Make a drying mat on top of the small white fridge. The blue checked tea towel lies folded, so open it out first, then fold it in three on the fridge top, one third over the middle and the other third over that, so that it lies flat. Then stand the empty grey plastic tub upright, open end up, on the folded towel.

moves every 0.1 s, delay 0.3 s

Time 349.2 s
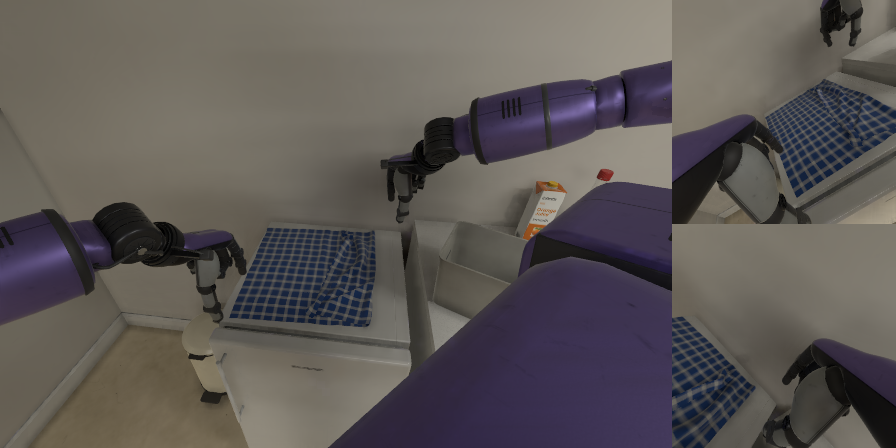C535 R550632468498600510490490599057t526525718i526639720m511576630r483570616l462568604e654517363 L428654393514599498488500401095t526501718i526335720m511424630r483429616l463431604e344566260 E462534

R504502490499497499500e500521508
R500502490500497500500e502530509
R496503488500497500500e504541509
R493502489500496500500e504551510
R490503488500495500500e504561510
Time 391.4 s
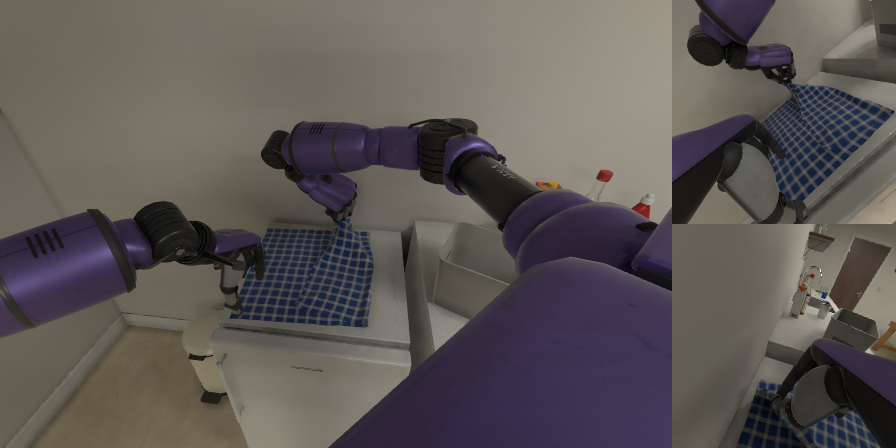C535 R503649481509594533597500475000t526571716i529595717m512579610r482575598l461573589e562559403 L441655395503600500476501403065t527482718i527357719m511424629r482429614l463432603e353571267 E462534

L518502499502505500500t500491500i500505500
L517503500502505500500t500490500i500505500
L517504500501506500500t500491500i500505500
L518504500501506499500i500508500
L518504501502506499500t500496500i500505500
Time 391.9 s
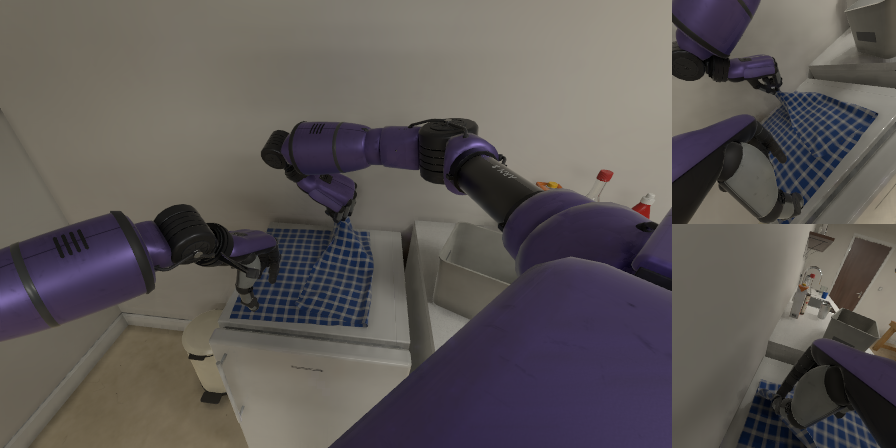C535 R503649481509594533597500475000t526571716i529595717m512579610r482575598l461573589e562559403 L451657396501600503466503406042t526465718i527370719m511424630r483429615l463432604e358572270 E462534

L517505501502506499500t500494500i499508500
L517507500502507499500t500493500i499505500
L518508500502508498500t500493500i500506500
L518509500502507498500t500495500i500506500
L516509500502506499500t500496500i500506500
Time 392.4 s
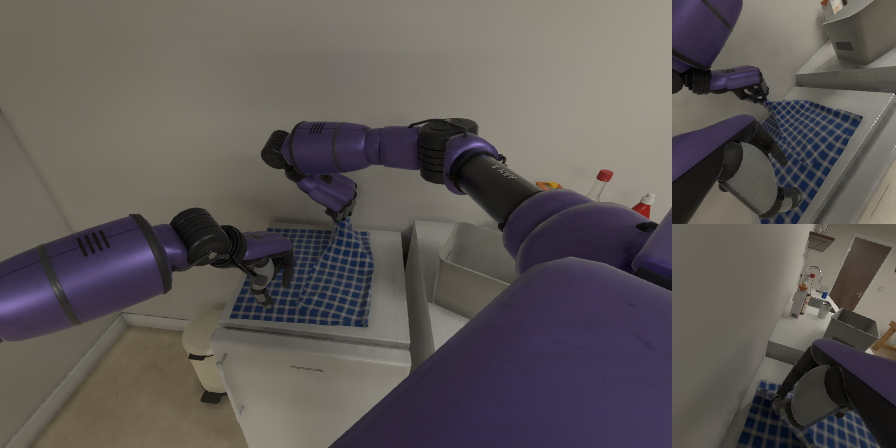C535 R503649481509594533597500475000t526571716i529595717m512579610r482575598l461573589e562559403 L460660397502600504454505412027t526455718i526379720m511424629r483429615l463432604e363574273 E462534

L513510500502505499500t500497499i500503499
L510511500502503499500t501490498i501510498m500500497r500500497l500500497
L506513500t500497499i500504499m500499500r499500500l500500499
L504514500501500499500t500494499i500508499m500500497r500500497l500499497
L503514500t499506501i498497501m500500502r500500502l500500502
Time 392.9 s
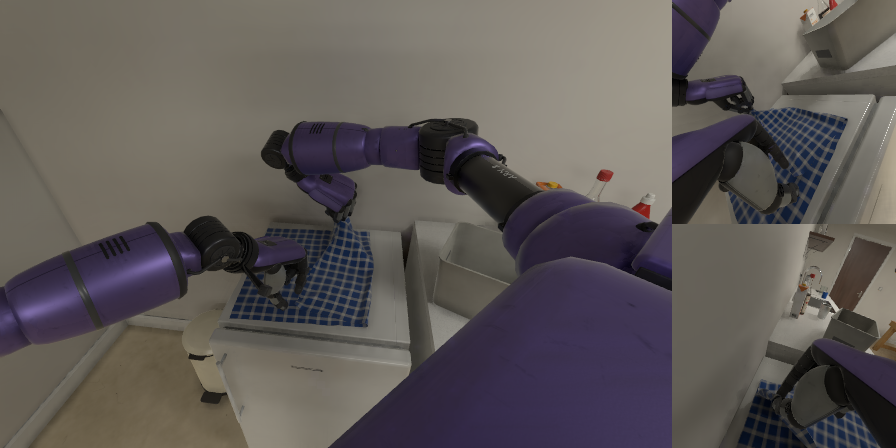C535 R502649481509594533597500475000t526571716i529595717m512579610r482575598l461573589e562559403 L468666398504600506444507418014t527446717i527388719m511424629r483429614l463432603e367579275 E462534

L503513500i499496501
L502510500i499496501
L501506499
L501503498m500500501l501500500
hold
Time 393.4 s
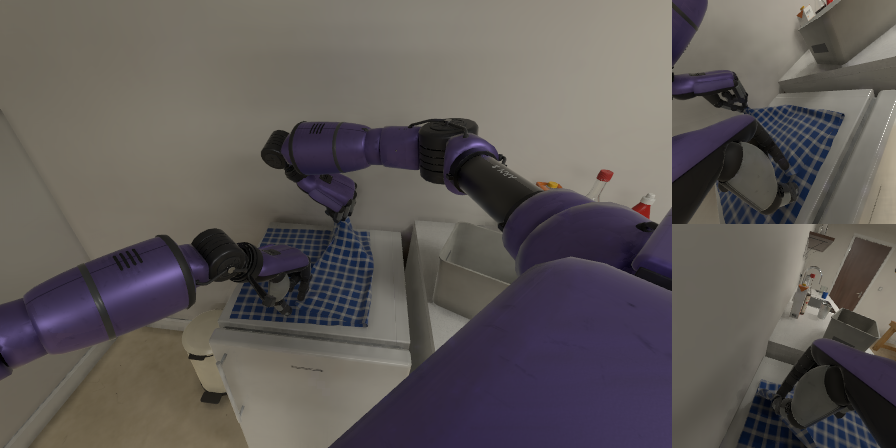C535 R502649481509594533597500475000t526571716i529595717m512579610r482575598l461573589e562559403 L469674399505600506444508418016t526448717i527388720m511424629r483429615l462432604e370583275 E462534

hold
hold
L501499500t501498500i500503499
L502499501t501493499i501508498m500500497r500500497l500500498
L503499501t500499500i500502500m499500500r500501500l501500500
L503499501t501492498i501508498m500500497r500500497l500499497
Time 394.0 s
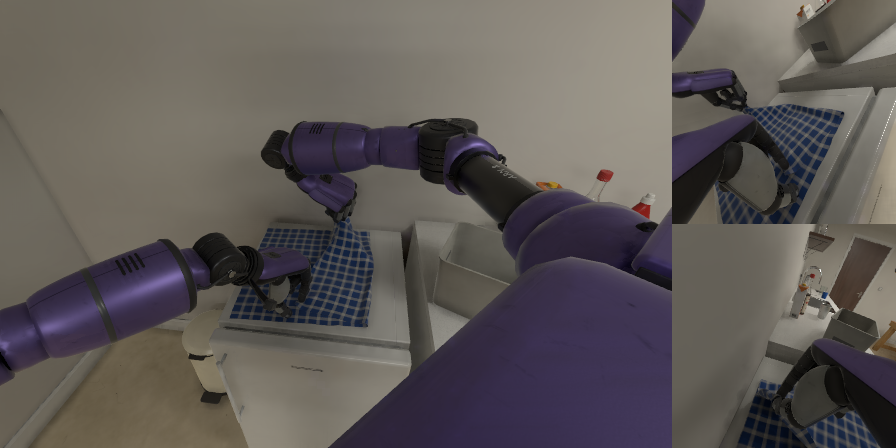C535 R503649481509594533597500475000t526571716i529595717m512579610r482575598l461573589e562559403 L469675399505600507444508418017t526449717i527387720m511424630r483429616l463432604e370584275 E462534

L502499501499500501500t500500501i500500501m500500502r500500502l500500501
L502499501t500499501i500501501
L502499501t499499501i499500501r500500502
L502499501t500496500i500504500
L502499501t500495500i500505500
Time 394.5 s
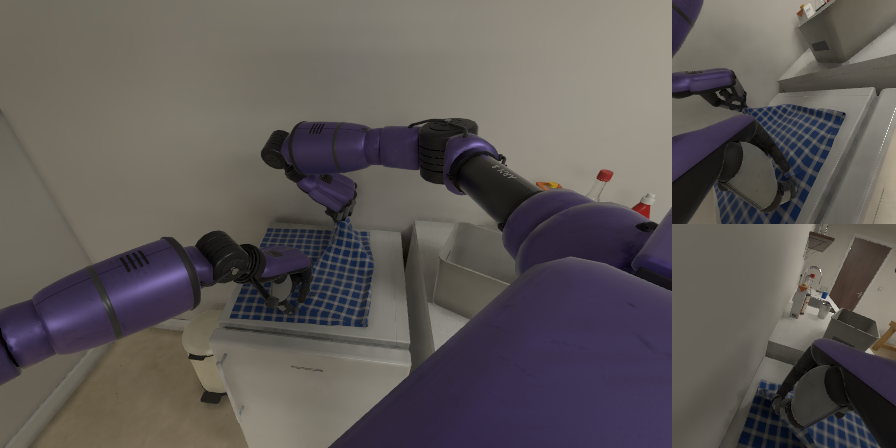C535 R503649481509594533597500475000t526571716i529595717m512579610r482575598l461573589e562559403 L470675401505600506444507418006t527442717i528395718m511424628r483430614l463431602e372584276 E462534

L503499501t500494498i501506498m500500498r500500498l501500499
L503499501500500501500t501484495i502515495m500500495r500500495l501499496
L503499501t499498501i500502501m500499500r500500501l501500500
L502499501i499496503l500500502
L502499501t500498499i500502499m500500501r500500501l500500501
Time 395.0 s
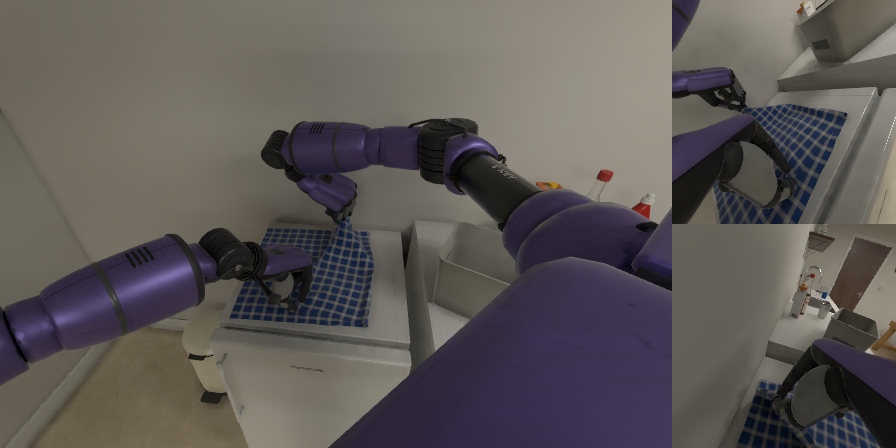C535 R503649481509594533597500475000t526571716i529595717m512579610r482575598l461573589e562559403 L471675402504600505444507418000t527436716i528401718m511424629r483430614l463432603e374583278 E462534

L502499501500500500500t502480493i503520493m500500495r500499495l500499496
L503498500t503470489i505529488m500501494r500500495l501499495
Lt500500501i500499500m500500502r500500502l500501502
L502498499500499501500t501487496i502510496m500500501r499499500l500500501
L501499499t503476491i504522491m500500495r499499496l500499496
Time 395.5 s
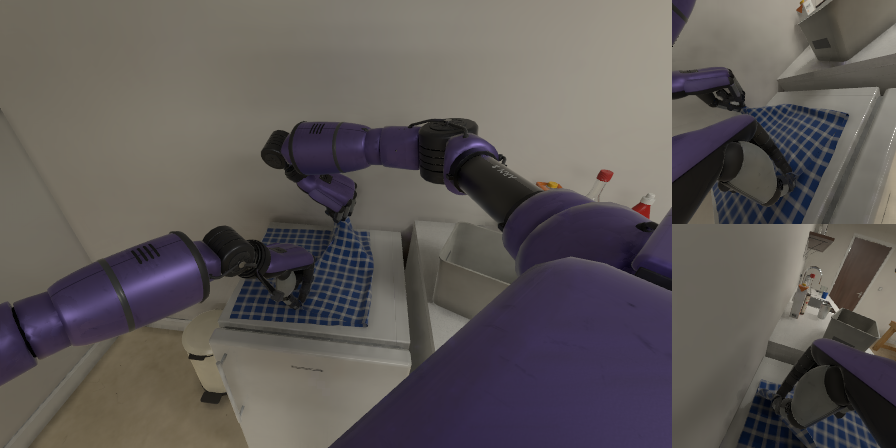C535 R503649481509594533597500475000t526571716i529595717m512579610r482575598l461573589e562559403 L472675404504600504443506418000t527431716i529406718m511424626r483429612l463431601e376583279 E462534

L501499499500500500500t503474490i504526490m500500494l501499496
Lm500500494r500499495l501499496
Lt503473490m500500495r500499495l501499496
Lt503472489i505525489m500500495r500499495l501499496
Li505526489m500500495r500499495l500499496
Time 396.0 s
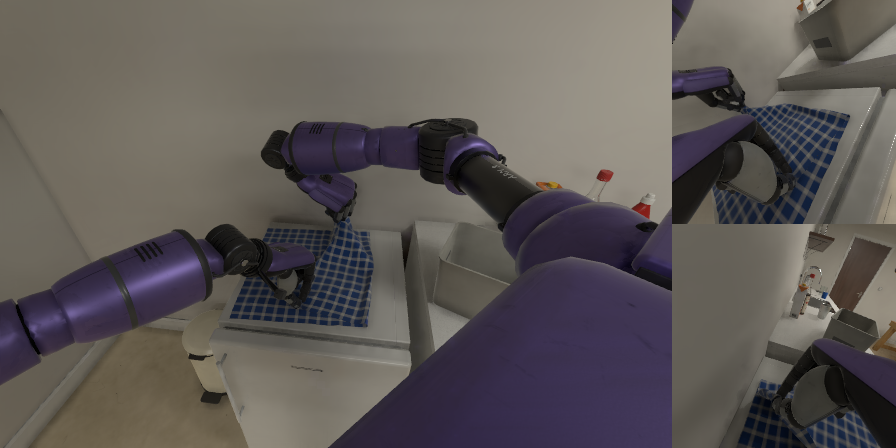C535 R502649481509594533597500475000t526571716i529595717m512579610r482575598l461573589e561559403 L472675404503600504444505417000t527430716i529406718m511424622r482429609l462430598e376583279 E462534

Lm500500495r500499495l500499496
Lm500499495r500499496l500499496
Lr499498497l500499497
Lm500498498
Lr499497499
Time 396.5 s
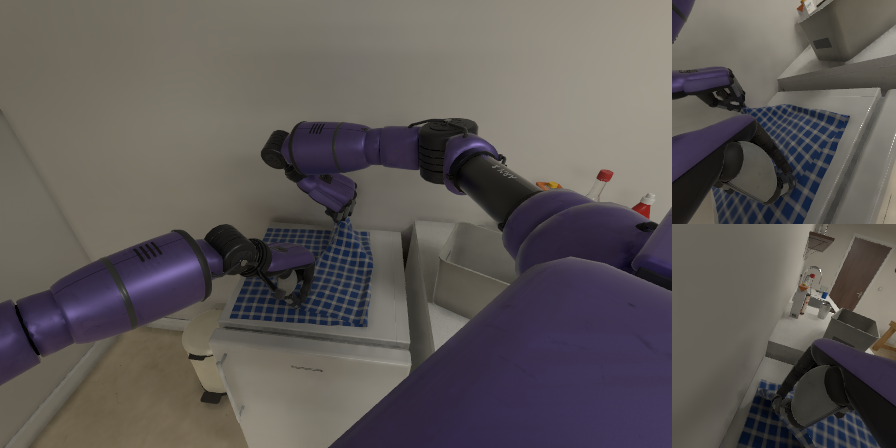C535 R503649481509594533597500475000t526571716i529595717m512579610r482575598l461573589e562559403 L472675404503600504444505417000t527431716i530406718m512423614r483428601l462428592e376583279 E462534

hold
hold
hold
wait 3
L501499498
hold
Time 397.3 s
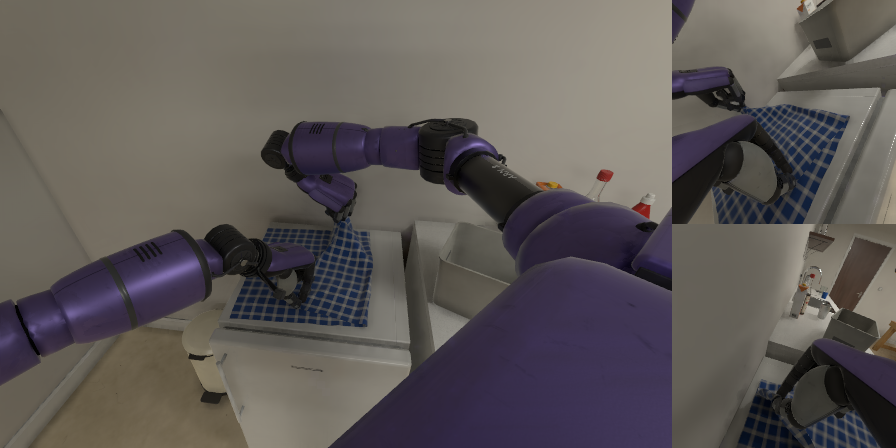C535 R503649481509594533597500475000t526571716i529595717m512579610r482575598l461573589e562559403 L472675404503600504444505417000t527430716i530406718m512421610r482425598l461427589e376583279 E462534

hold
hold
hold
hold
hold
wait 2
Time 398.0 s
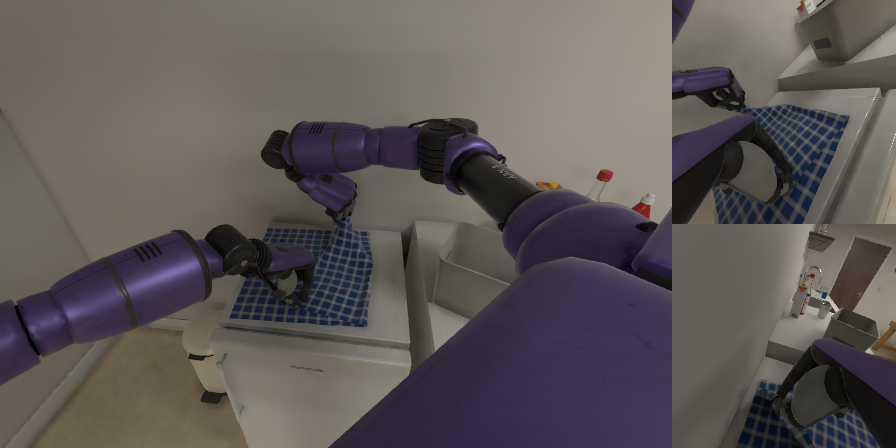C535 R503649481509594533597500475000t526571716i529595717m512579610r482575598l461573589e562559403 L472675404503600504444505417000t527430716i530406718m512421610r482425598l461427589e376583279 E462534

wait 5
L502496497
R501499499500499500500 L504492496500499500500
R502498499 L506488495499498500500
R503498499500498501500 L507485493498497499500
R504498499499498501500 L510482491498497499500
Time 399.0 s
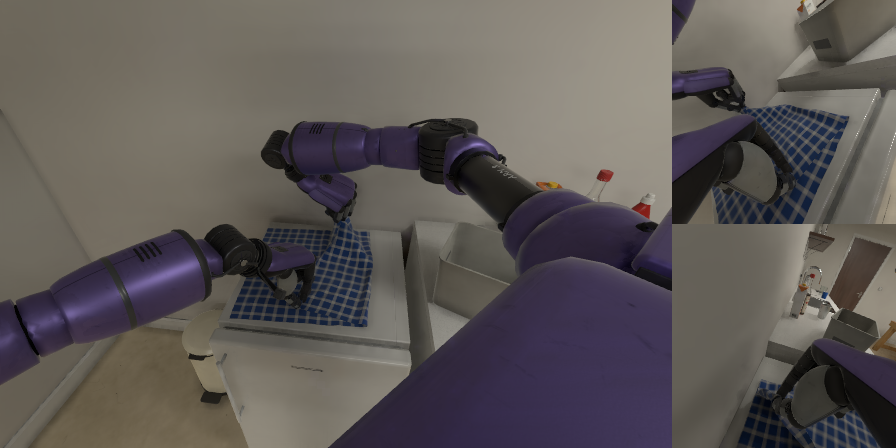C535 R503649481509594533597500476000t526571716i529595717m512579610r482575598l461573589e562559403 L473673403504600504444506417000t527430716i530406718m512421610r482425598l461427589e376582279 E462534

R505498500499498500500 L510481490498496499500
R504497500 L512480490498497499500
R505497499500498500500 L512480492497497499500
R505497499500498501500 L514481493497497498500
R506496499 L515481493497497498500
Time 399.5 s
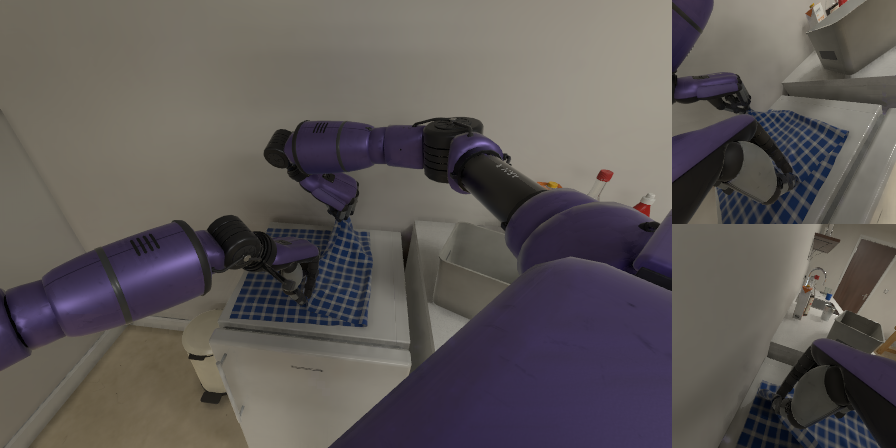C535 R504648481507594532598500479000t526571716i529595717m512579610r482575598l461573589e564558403 L477665399506600502450505413000t527430716i530406718m512421610r482425598l461427589e375577279 E462534

R507495499499499500500 L516481492497497498500
R507493499499498500500 L516481493497497498500e508501504
R508492499 L516481493497497498500
R509492499499499500500 L516482492497497497500
R509491499499499500500 L516481493498497497500
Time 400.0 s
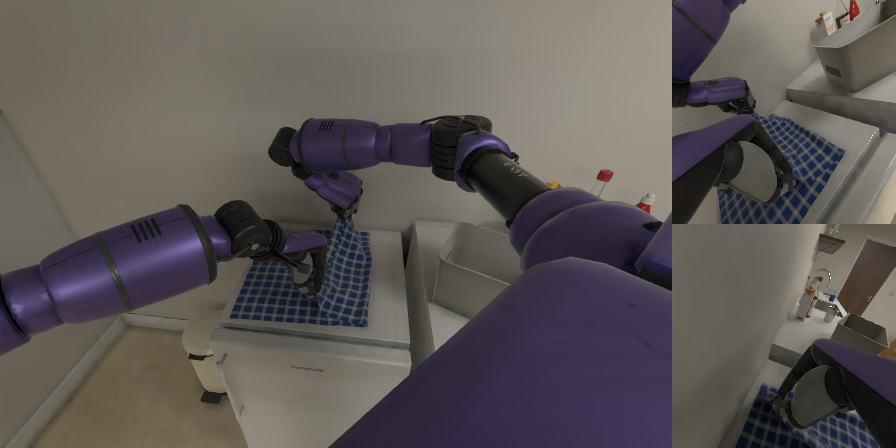C535 R507646482505595532598500483000t526571716i529595717m512579610r482575598l461573589e570557403 L485654396510599498456503410000t527430716i530406718m512421610r482425598l461427589e377572281 E462534

R510492499500499500500 L517483493498497497500
R511492498500499500500 L519483493497497497500
R512492498 L519484494497498497500
R512491498499499500500 L519484494498498497500
R512491498499498499500 L518486494498497496500
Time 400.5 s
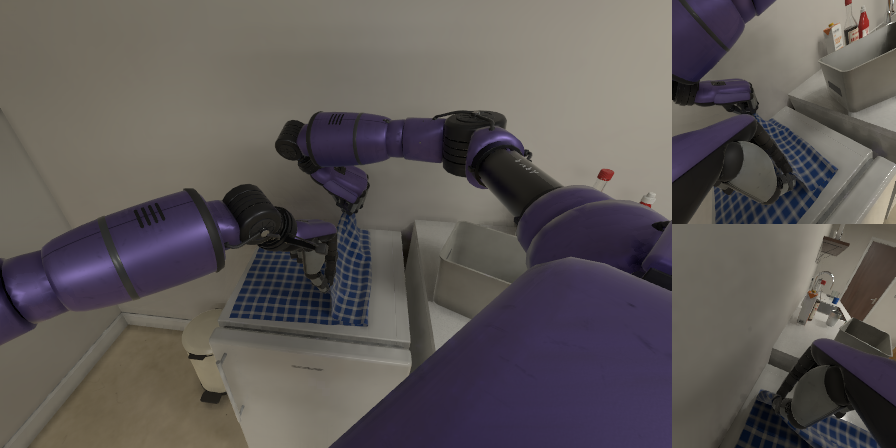C535 R511642481504595532599501485000t526571716i529595717m512579610r482575598l461573589e575555403 L493645393516599496462502408000t527430716i530406718m512421610r482425598l461427589e378570282 E462534

R513491499 L519487494498497496500
R513493498499499500500 L519488494498498496500
R513495498499498500500 L520489495498498496500
R514495498e497500500 L519491495499498496500
R513495497500499500500 L520492494499498496500
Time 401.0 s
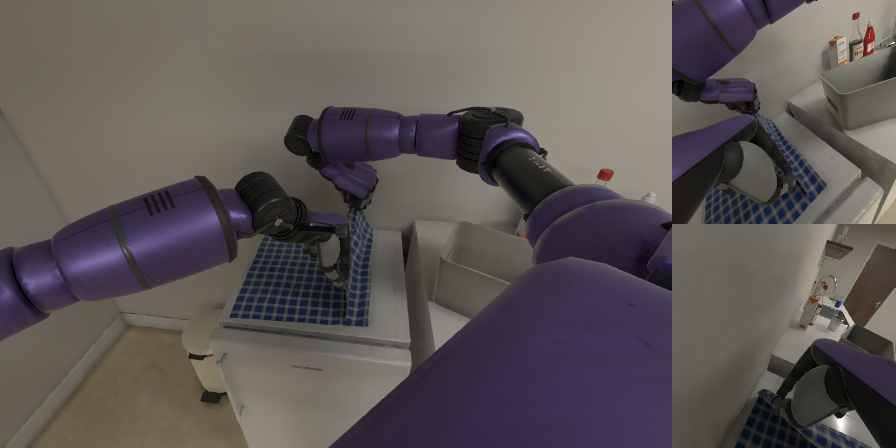C535 R517638481504595531599500488000t526571716i529595717m512579610r482575598l461573589e582553403 L504638390523597492467500406000t527430716i530406718m512421610r482425598l461427589e382567284 E462534

R514495497499498500500 L520492494499498496500
R516495498499498500500 L522491495499498496500
R517496498499498500500 L523492494499499496500
R517497498499498500500 L522494495499499496500
R518497498499498499500 L522495495500498496500
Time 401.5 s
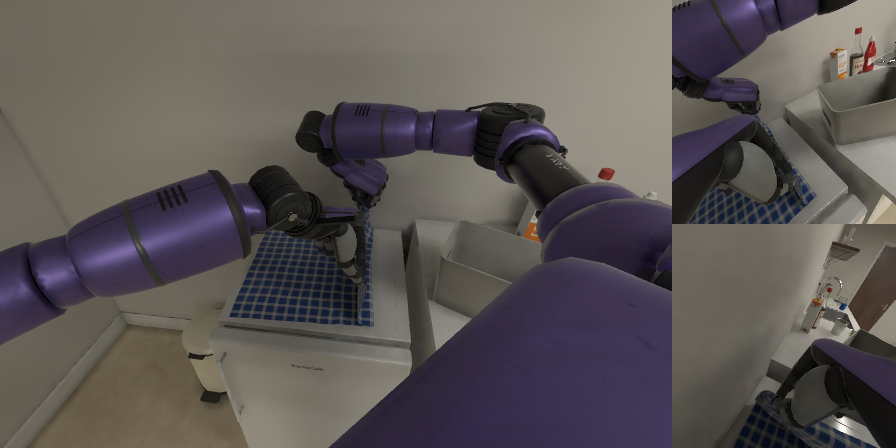C535 R524635480502595531600501492000t526571716i529595717m512579610r482575598l461573589e591551401 L515633388530595491471500404000t527430716i530406718m512421610r482425598l461427589e386567286 E462534

R519497498499498499500e500499500 L523495495499498495500
R520497497499498500500 L525495494499499495500e509502502
R518497497500498500500 L522496494500499496500e507493503
R516499497 L520498494500498497500
R511498499500499500500 L514498496500499497500
